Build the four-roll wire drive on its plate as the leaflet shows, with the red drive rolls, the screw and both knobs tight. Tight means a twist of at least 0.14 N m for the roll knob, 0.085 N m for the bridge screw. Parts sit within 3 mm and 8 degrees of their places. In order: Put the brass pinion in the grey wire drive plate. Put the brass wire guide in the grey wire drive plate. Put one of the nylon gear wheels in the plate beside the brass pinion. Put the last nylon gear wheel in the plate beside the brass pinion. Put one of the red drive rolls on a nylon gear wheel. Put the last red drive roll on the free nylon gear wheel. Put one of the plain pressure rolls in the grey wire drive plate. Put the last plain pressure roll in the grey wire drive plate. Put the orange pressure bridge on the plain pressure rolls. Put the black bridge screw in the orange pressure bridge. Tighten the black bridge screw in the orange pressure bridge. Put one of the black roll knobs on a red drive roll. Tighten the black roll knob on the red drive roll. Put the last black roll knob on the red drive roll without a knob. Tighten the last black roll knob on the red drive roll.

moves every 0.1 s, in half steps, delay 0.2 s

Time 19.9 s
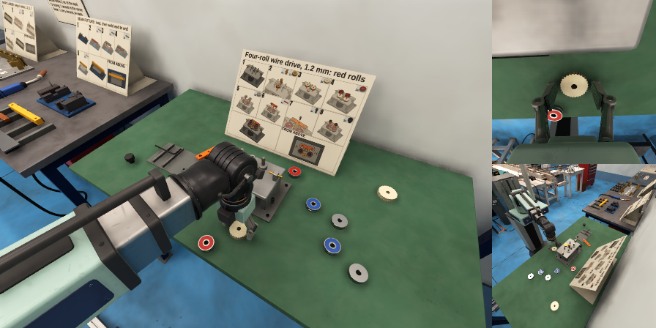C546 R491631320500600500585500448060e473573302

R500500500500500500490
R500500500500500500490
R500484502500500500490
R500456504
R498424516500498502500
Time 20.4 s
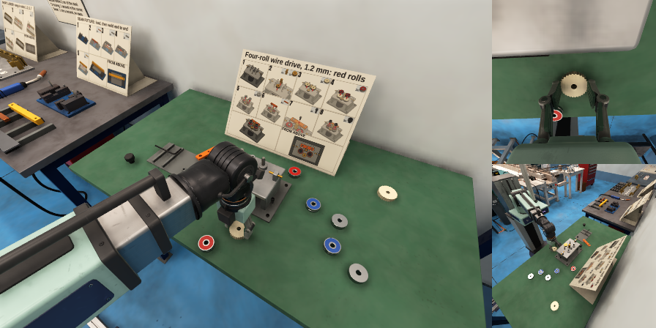C546 R491631320500600500585500448045e473573302

R497402534
R495394556
R493396572
R494400582
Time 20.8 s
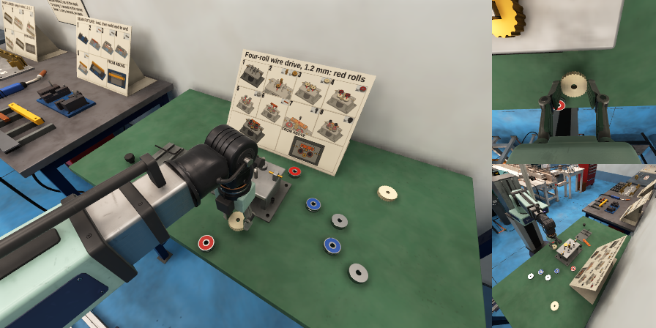C546 R491621322500600500586500448045e474564304

R492404588
R492418596
R490442606500500500500
R492476602
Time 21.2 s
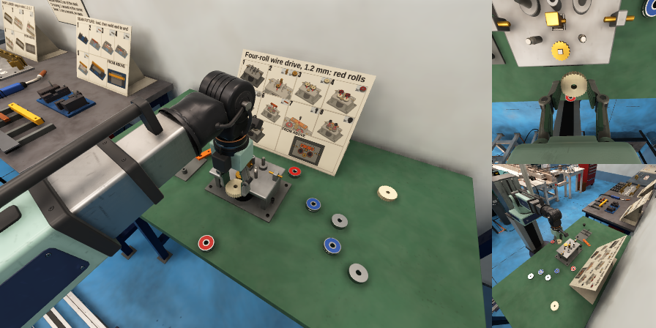C546 R490603336500600500586500448045e474550317

R494510586
R495524556
R497520528
hold
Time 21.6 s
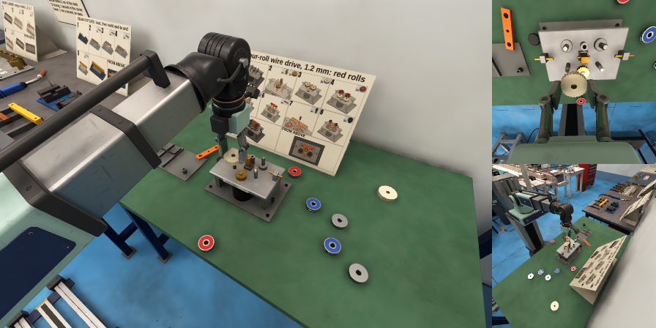C546 R489596353500600499586500448045e474544333

hold
hold
R500508500
R500516500
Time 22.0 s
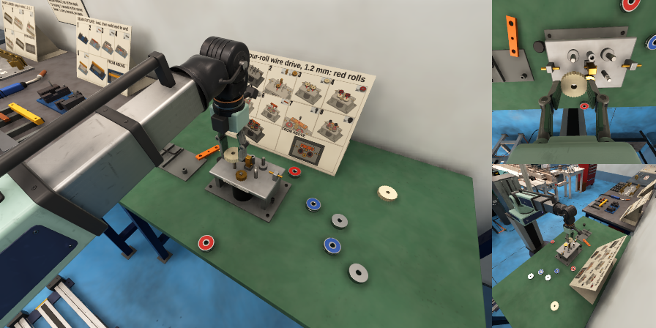C546 R488599356500600500586500448045e474546336

R500528500
R500538500
R500544500
R502544500
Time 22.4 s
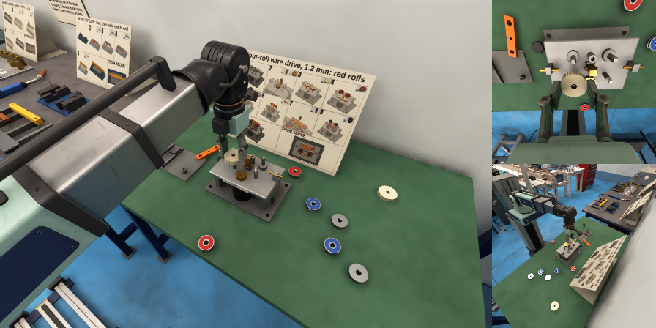C546 R488601356500600500586500448045e474548336

R500532500
hold
R500504500
hold
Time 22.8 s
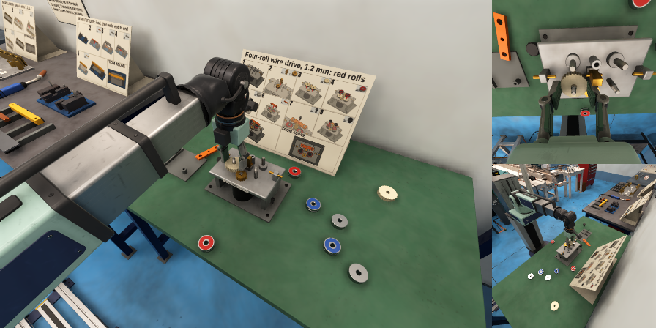C546 R488609356500600500586500448045e474554336

hold
R500500500500500500515
R500500500500500500510
hold
hold
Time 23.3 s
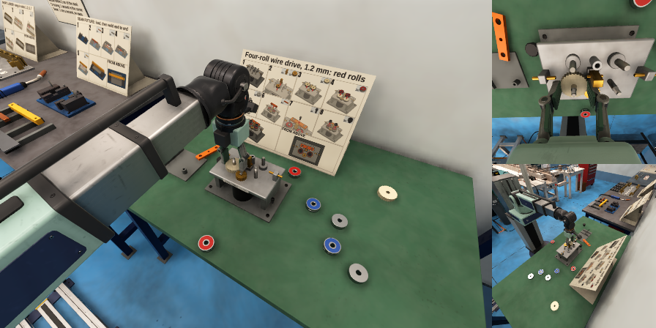C546 R488609356500600500586500448046e474554336

R500488500
R500462500
R500442500500502500500
R500434500
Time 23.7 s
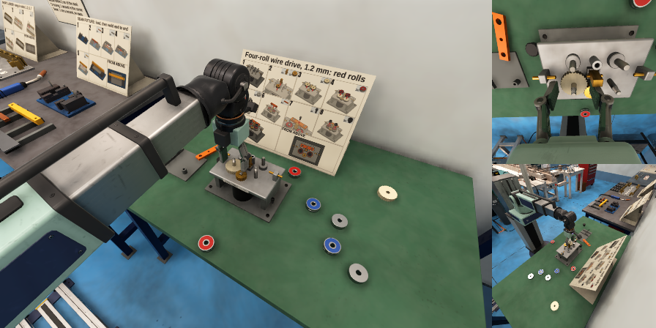C546 R488608356500600500586500448055e474554336

R500448500
R500470500
hold
R500498500
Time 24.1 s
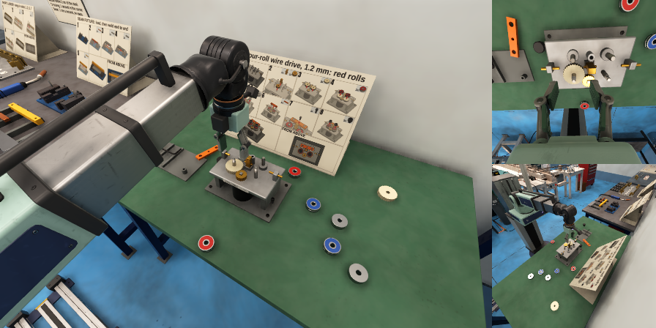C546 R488598356500600500585500448055e474546336

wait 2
B500497500
B500489500
B500477500
B500465500
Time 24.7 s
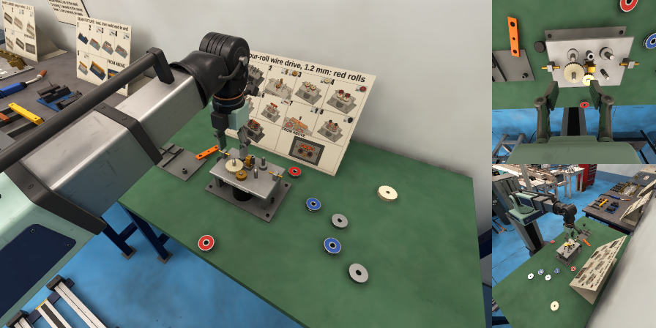C546 R488597356500600500585500448055e475544336

B500454500
B500445501
B500438501
B500434501
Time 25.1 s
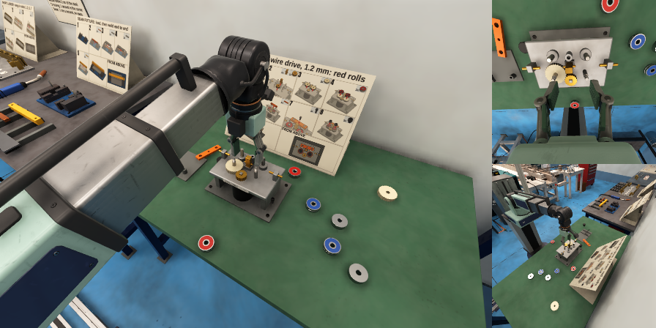C546 R499597349500600500585500448055e486544329

B500432500
B500433500
B500437500
B500442501
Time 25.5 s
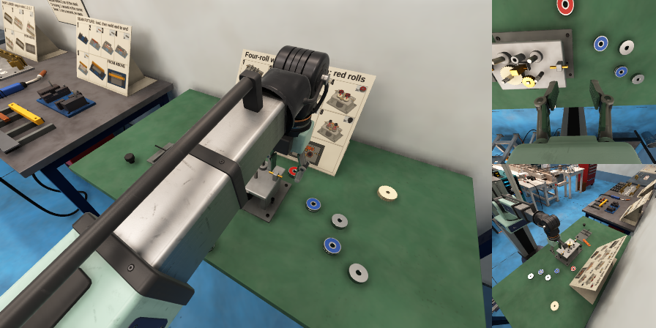C546 R522597336500600500585500448055e508544315

B500450501
B500459500
B500471500
B500483500
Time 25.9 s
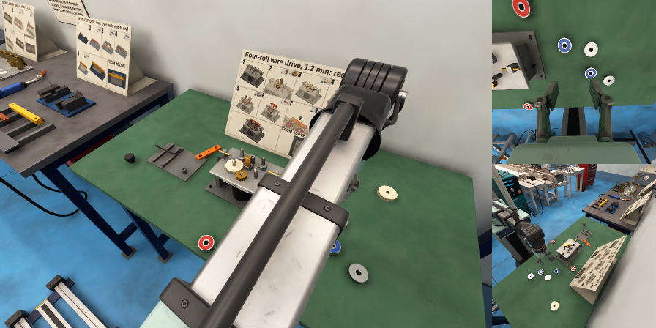C546 R544597323500600500585500448055e529544303

hold
hold
hold
hold
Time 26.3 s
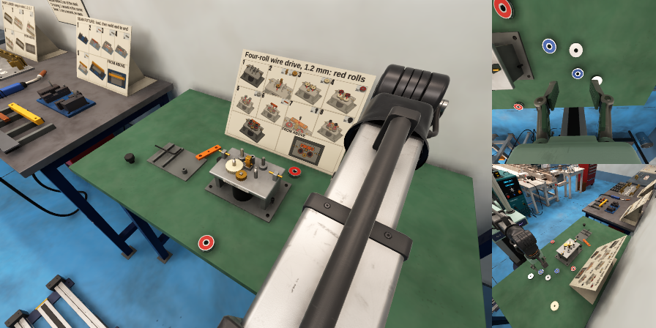C546 R551597318500600500585500448055e537544298

hold
hold
R518502512500500500505
R540506523
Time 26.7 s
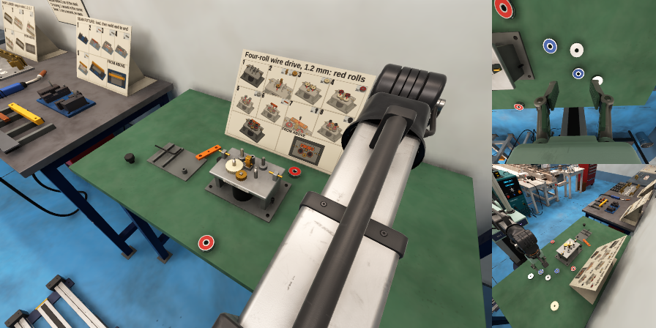C546 R550597319500600500585500448055e536544298

R565522541
R581538549
R589552554
R591556554
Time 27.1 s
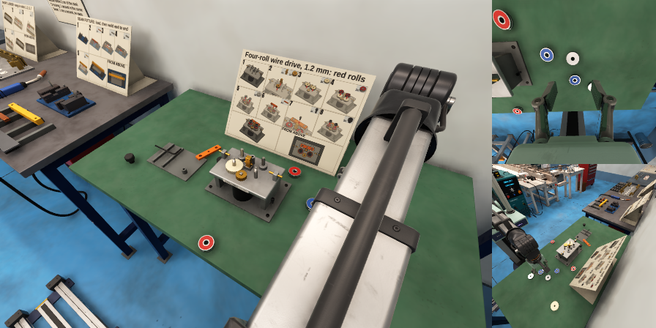C546 R558599323500600500585500448060e542545302

R591558556
R589558556
R591558554
R591556554
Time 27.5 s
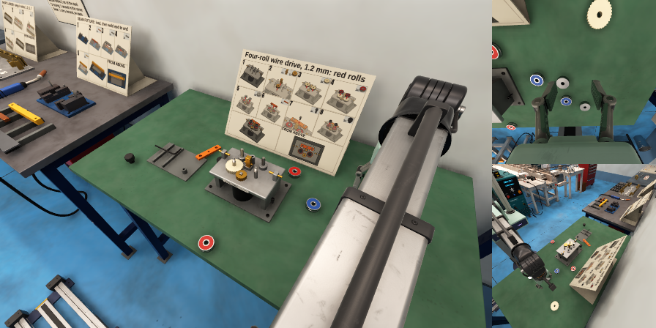C546 R574609333500600500585500448060e557553312

R587556552
R583554550
R569552541
R551546531
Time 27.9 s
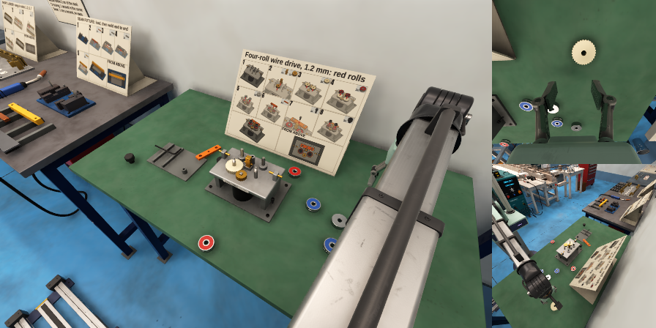C546 R589619342500600500585500448060e572562322

R528530517
hold
hold
R500500500
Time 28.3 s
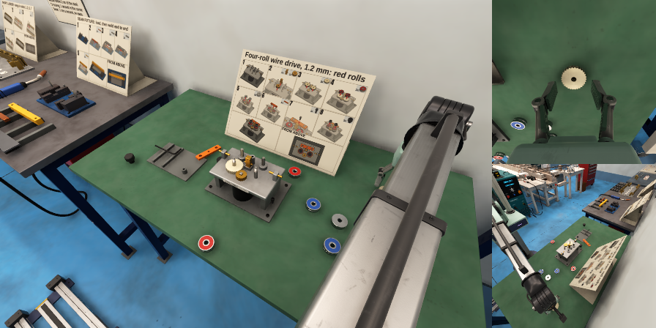C546 R598626347500600500585500448060e581569328

hold
hold
hold
R500508500
R500518502
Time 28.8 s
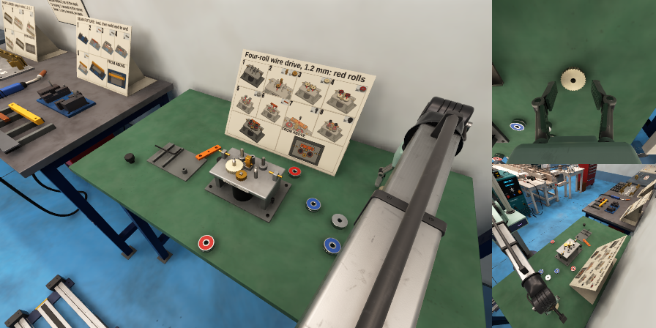C546 R598626347500600500585500448060e582569328

R498528502
R498528502
hold
R500510500
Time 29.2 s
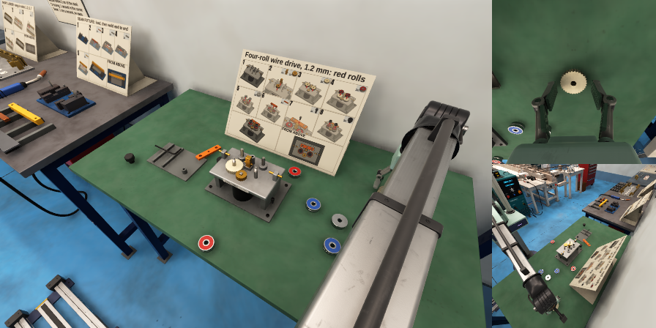C546 R598630347500600500585500448060e582571328

hold
hold
hold
R500498500500500500460
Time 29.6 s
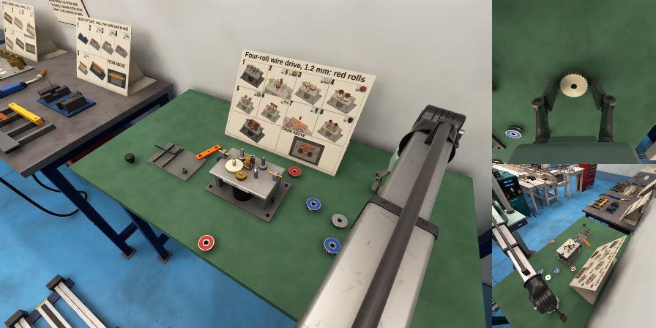C546 R598631347500600500585500448060e582574328

R500498500500500500460
R500500500500500500460
R500500500500500500460
R500502500500500500490
R500502500500500500490
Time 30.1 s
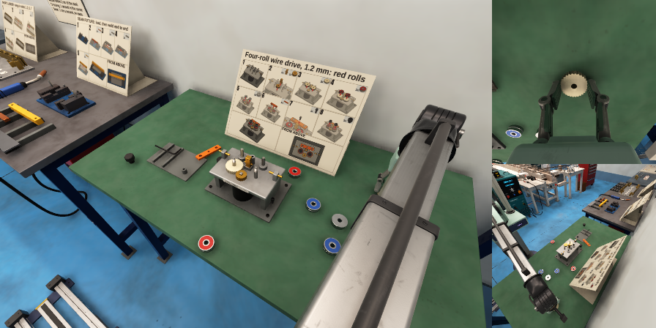C546 R598631347500600500585500448045e582573328

R496498500500500500490
R482478500
R460454501
R428436499
R404432500
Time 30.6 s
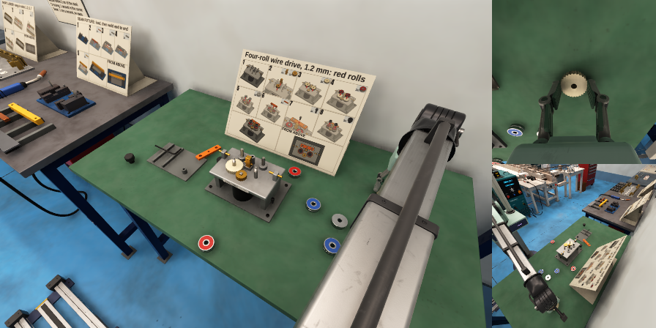C546 R596630347500600500585500448045e581573328

R388434498
R384436498
R384438498
R384438500
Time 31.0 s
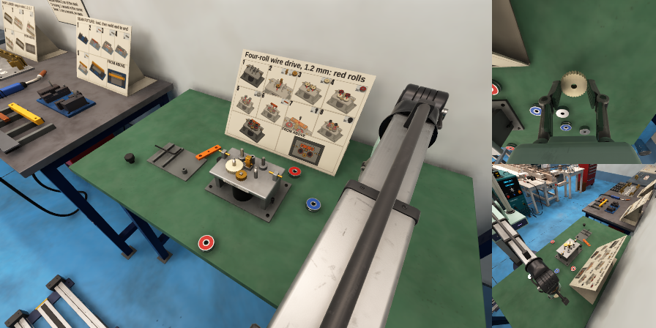C546 R580618347500600500585500448045e567563327

R382438500
R382438498
R382438498
R382438498
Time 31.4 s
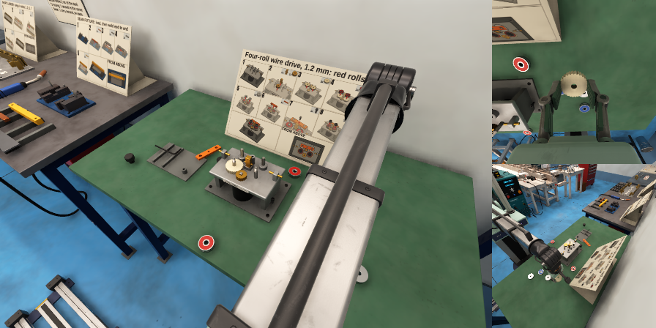C546 R559607347500600500585500448045e548553326

R380444498
R378454498
R374472498
R372490500
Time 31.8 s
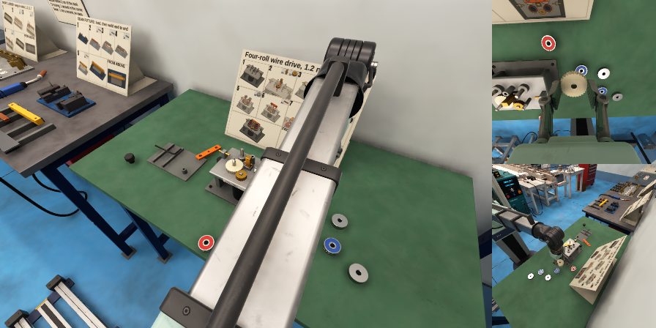C546 R538596347500600500585500448045e530544325

R372506500
R376516500
R396524498
R420528497
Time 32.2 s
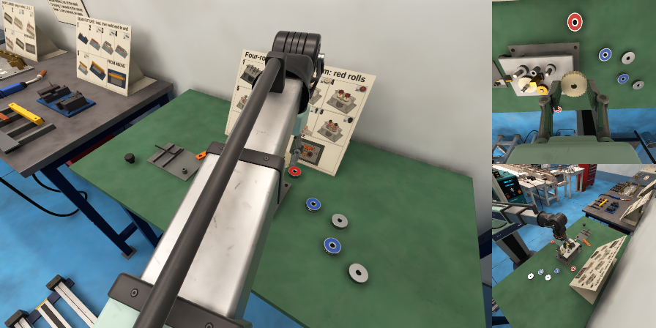C546 R516595347500600500585499448045e510542324

R454520499
hold
R494502500
hold
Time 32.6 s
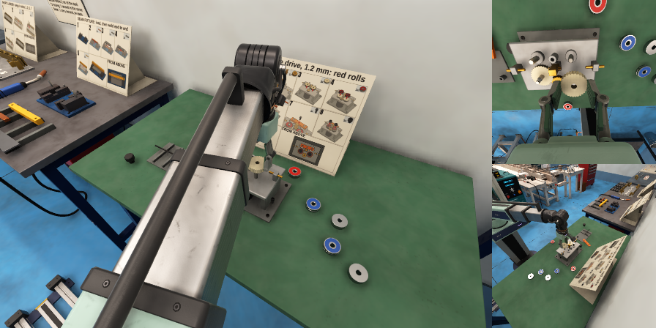C546 R503599347500600500585500448045e497545323

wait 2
R500506502
R500512502
R500518502
R500522500
R500528500
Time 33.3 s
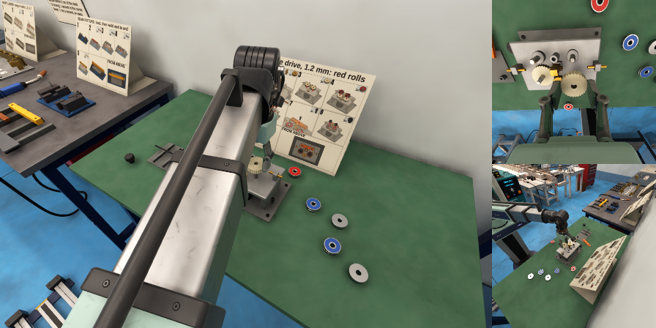C546 R503600347500600500585500448045e497546323

R500536500
R500538500
R500536500
R500522500
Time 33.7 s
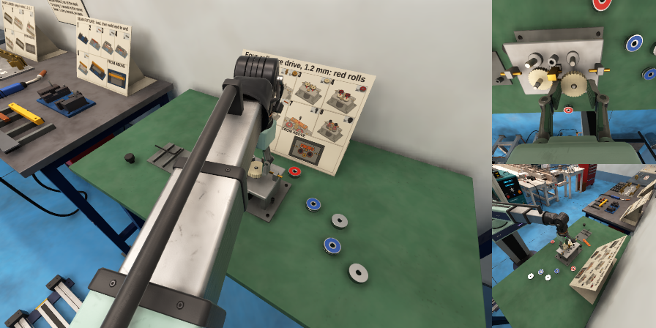C546 R503604347500600500585500448045e497550323

R500512500
hold
hold
R500502500500500500514
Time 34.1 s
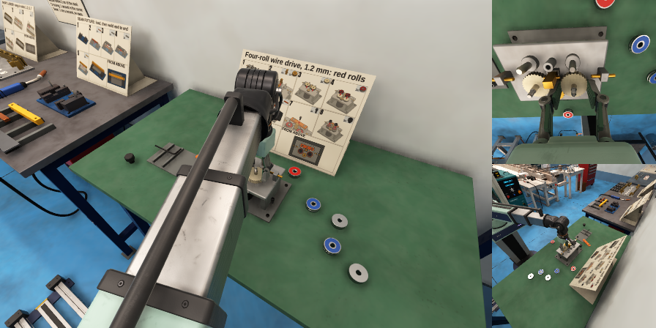C546 R503609347500600500585500448045e497554323

R500502500500500500510
hold
hold
R500484500
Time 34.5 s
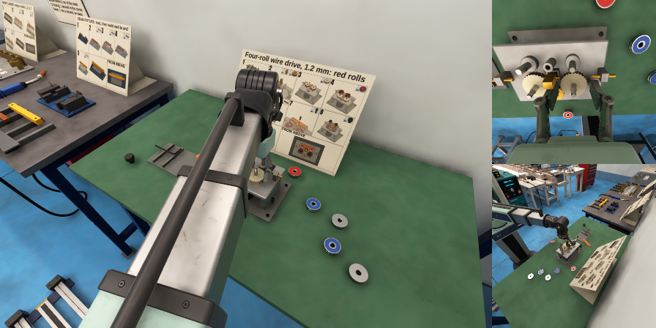C546 R503609347500600500585500448055e497555323

R500456500
R488448486
R467466461
R447502435
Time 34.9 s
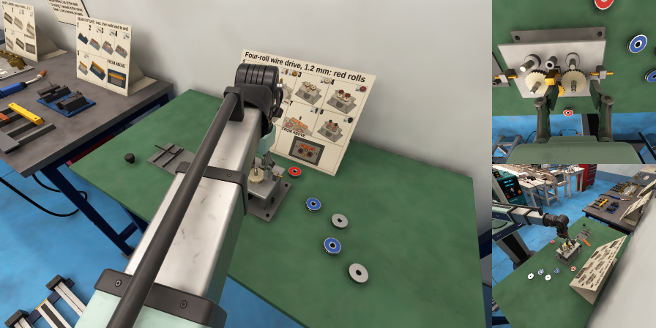C546 R503605347500600500585500448055e497552323

R437532421
R432550419
R432556419
R432558419500500500500
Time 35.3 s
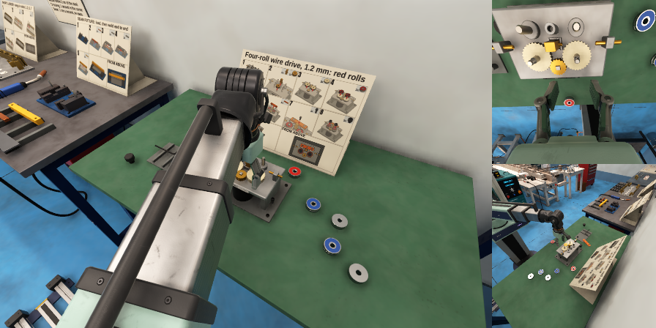C546 R494606337500600500585500448055e490551314

R434558419
R434558419
R437556423
R445552433
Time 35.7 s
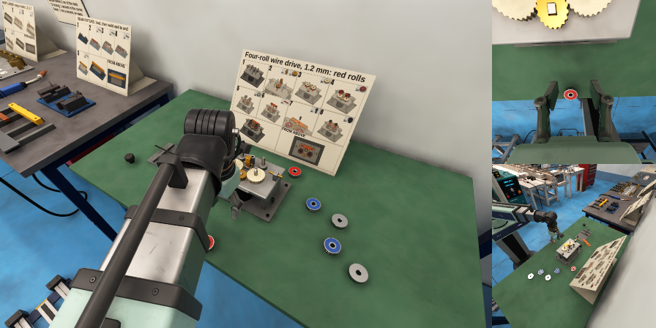C546 R482616323500600500585500448055e479559300

R457548447
R471536465
R486522482
hold
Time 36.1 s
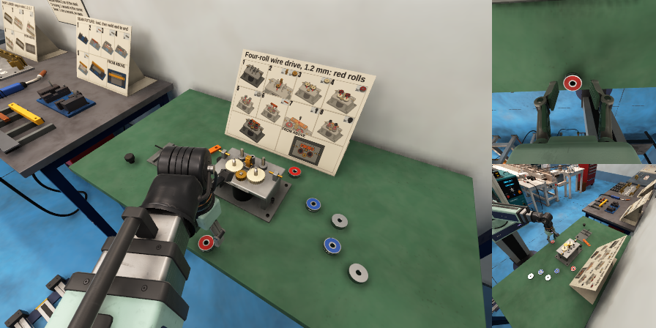C546 R473625312500600500585500448055e471567287

hold
R500500500
hold
R500506500
R498516500
R498524500
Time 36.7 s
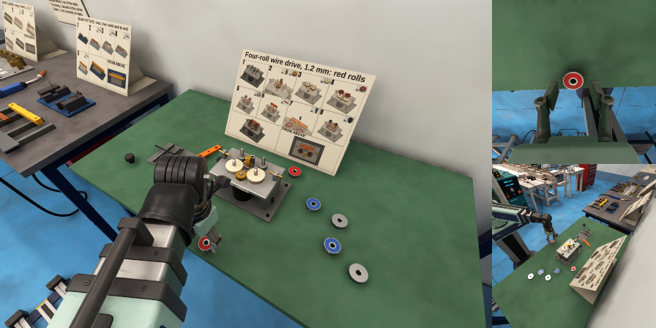C546 R472627310500600500585500448055e469569285

R498530500
R498524500
hold
hold
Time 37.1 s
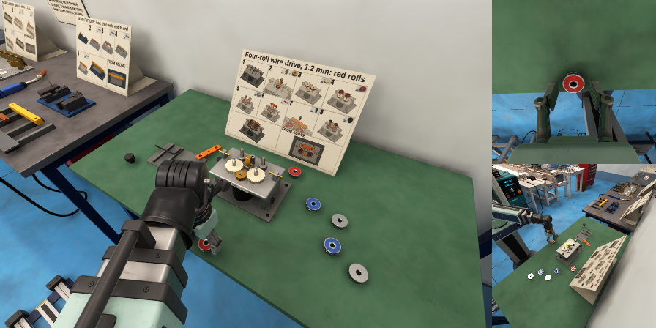C546 R471630310500600500585500448055e469572285

hold
R500500498500500500460
R500500500500500500460
R500500500500500500460
hold
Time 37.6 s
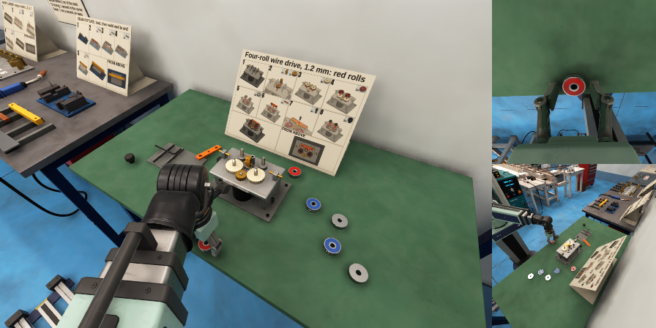C546 R471632310500600500585500448055e469573285

R500500500500500500460
hold
R500496502
R504476510
R508450524
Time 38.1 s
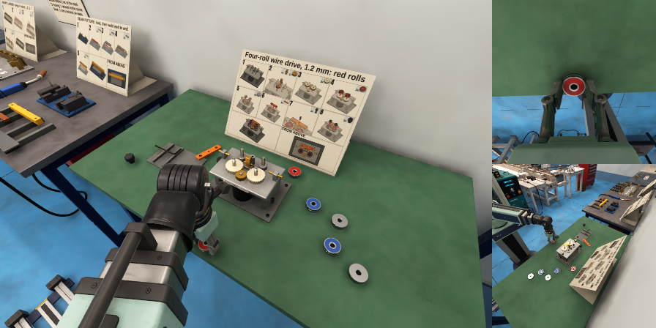C546 R471632310500600500585500448039e469573285

R517426546
R523414564
R527410576
R529410579
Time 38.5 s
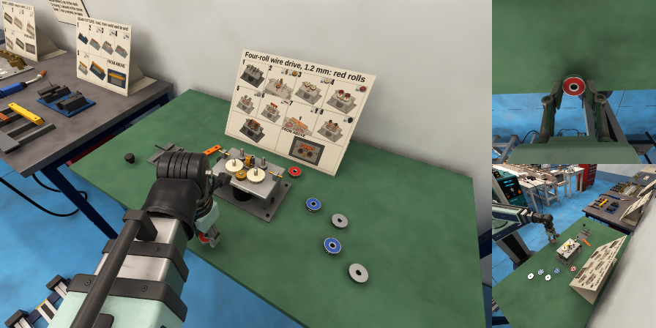C546 R472625314500600500585500448039e470568289

R529410579
R530412581
R532416585
R532426589
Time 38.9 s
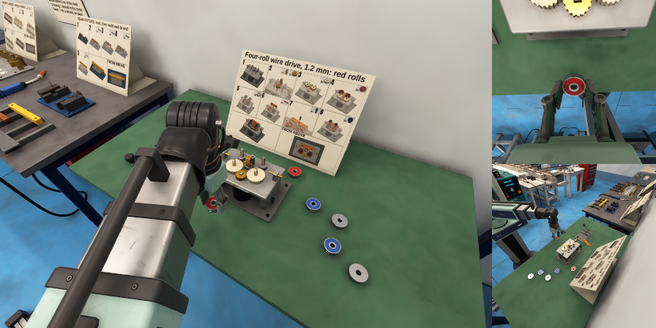C546 R477609327500600500585500448039e475555302

R536452597
R536484601
R532512587
R523526566
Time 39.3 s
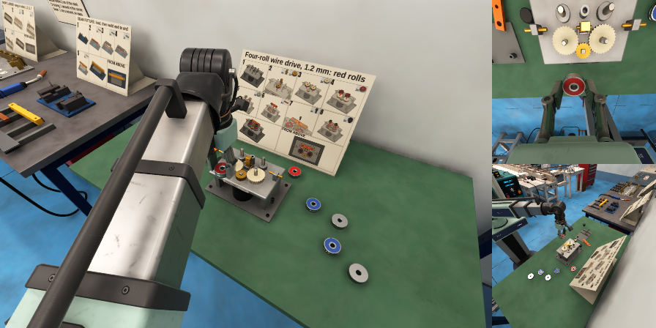C546 R483596342500600500585500448039e480544318

R513522536
R506512516
hold
hold
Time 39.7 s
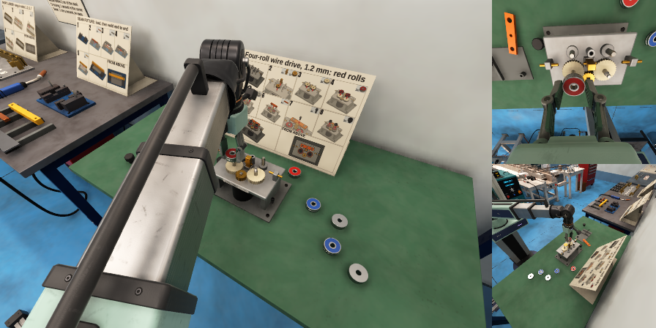C546 R488599355500600500585500448039e484546331

hold
R500504500
R498512500
R498522502
R498530502
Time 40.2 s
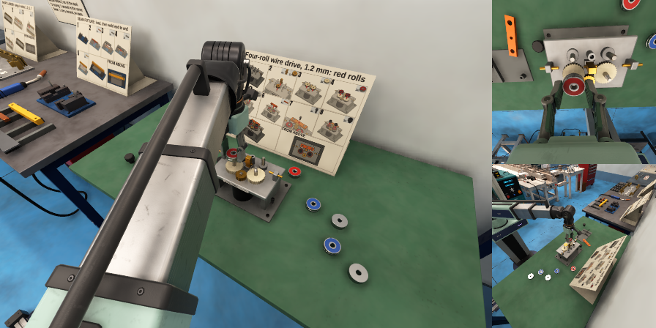C546 R488600356500600500585500448039e484546331

R500536500
R500538498
R500526500
hold
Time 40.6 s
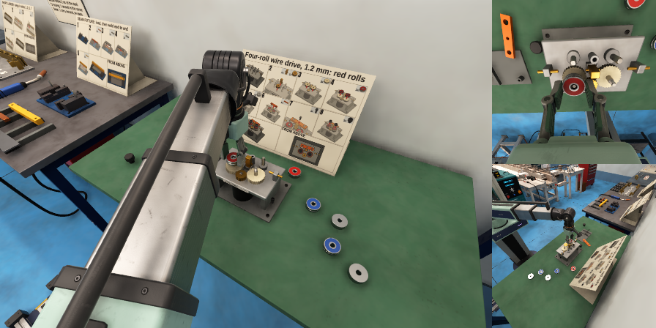C546 R488605356500600500585500448039e484550331

R500502500
hold
hold
R500502500500500500515
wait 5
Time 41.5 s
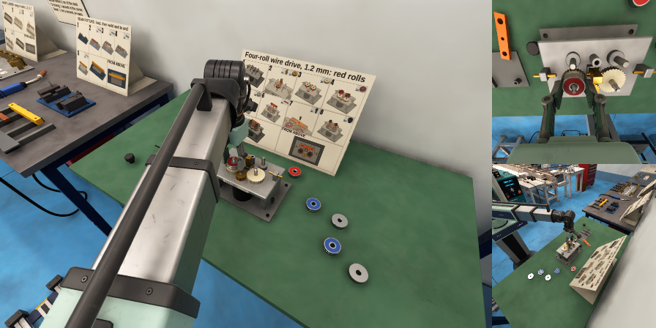C546 R488608356500600500585500448039e484553331

hold
hold
R500486500
R500462500
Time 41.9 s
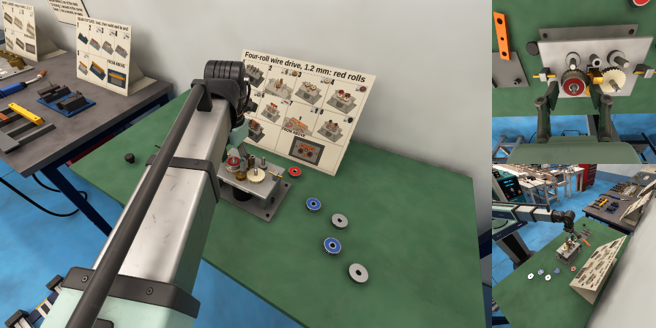C546 R488608356500600500585500448054e484553331

R508432502500498500500
R522408506500496500500
R550410513498492500500
R580436523498488500500
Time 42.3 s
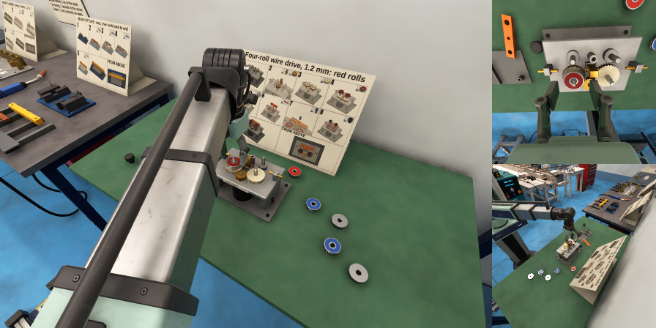C546 R488601356500600500586500448054e484549331

R603484528500482500500
R609530530500480500500
R602564526500480500500
R594582524500480498500
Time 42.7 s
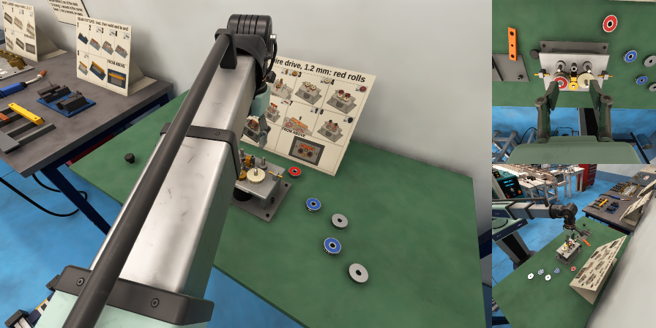C546 R502591360500600500590500455054e494538335

R588590524500482498500
R588592524500482498500
R584592522500482500500
R578590521500484500500
